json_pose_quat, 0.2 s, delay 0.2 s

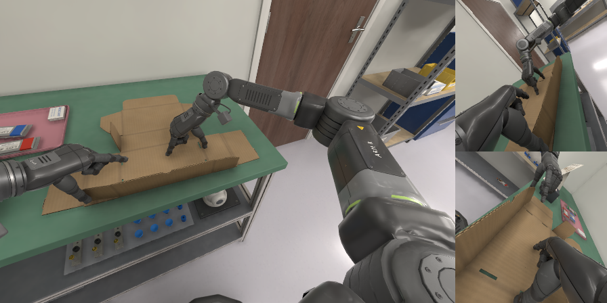R 548 -182 12, 1 -2 -100, 19 98 -2, 70, tips 15 -10 123, 15 107 123, 6 44 74, -10 40 66, -22 39 59. L 492 37 68, 15 -37 -92, -34 85 -40, 70, tips 15 11 123, 15 -105 124, 7 -44 74, -10 -40 66, -21 -39 59. Base. Head -32 38. Camera 148 -45 442, 56 -41 -72, -52 -85 9
{"right": {"position": [0.548, -0.182, 0.012], "rotation": [0.006, 0.094, 0.995, -0.010], "gripper": 0.070, "thumb": [0.015, -0.010, 0.123], "index": [0.015, 0.107, 0.123], "middle": [0.006, 0.044, 0.074], "ring": [-0.010, 0.040, 0.066], "little": [-0.022, 0.039, 0.059]}, "left": {"position": [0.492, 0.037, 0.068], "rotation": [0.037, -0.186, 0.961, -0.200], "gripper": 0.070, "thumb": [0.015, 0.011, 0.123], "index": [0.015, -0.105, 0.124], "middle": [0.007, -0.044, 0.074], "ring": [-0.010, -0.040, 0.066], "little": [-0.021, -0.039, 0.059]}, "base": [0.000, 0.000, 0.000], "head": [-0.552, 0.663]}

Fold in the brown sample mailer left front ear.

{"right": {"position": [0.546, -0.182, 0.000], "rotation": [-0.001, 0.092, 0.996, -0.019], "gripper": 0.069, "thumb": [0.016, -0.008, 0.124], "index": [0.017, 0.112, 0.121], "ring": [-0.010, 0.041, 0.065], "little": [-0.021, 0.039, 0.059]}, "left": {"position": [0.522, 0.002, 0.072], "rotation": [0.010, -0.057, 0.978, -0.200], "gripper": 0.072, "thumb": [0.016, 0.012, 0.123], "index": [0.015, -0.106, 0.123], "middle": [0.007, -0.044, 0.073]}}
